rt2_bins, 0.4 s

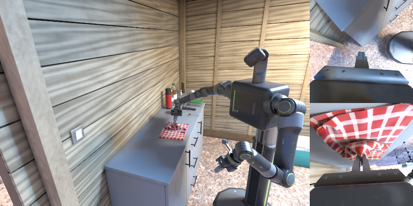R 332 -619 67, 47 53 -71, -75 66 0, 7. L 497 175 160, 25 -49 -83, -96 1 -29, 0. Camera 1047 769 830, -33 -88 -34, -93 37 -6

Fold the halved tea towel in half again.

0 122 123 123 127 127 128 238 128 128 128 128 128 128 255
